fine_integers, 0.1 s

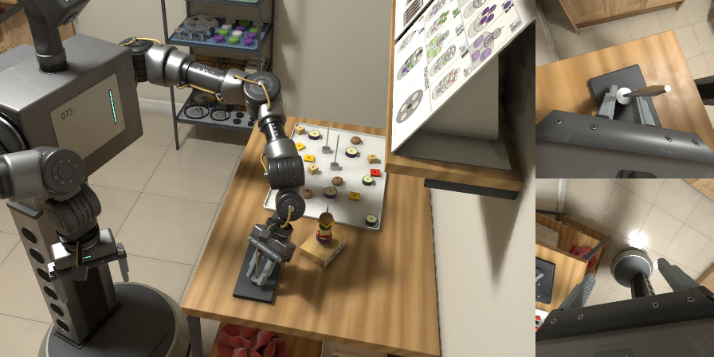R 403 -310 224, 0 0 -100, -57 -82 0, 110. L 598 9 35, -13 -53 -84, -97 25 0, 27. Base. Camera 1005 -741 1053, -35 69 -63, 88 48 3
40281,-30961,22355,-29958,9429,12,11000,59753,893,3548,16239,-20852,4826,2687,0,0,0

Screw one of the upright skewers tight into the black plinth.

40238,-30942,22372,-29955,9428,10,11000,59815,821,3528,13541,-22392,4018,0,-1,-1,5
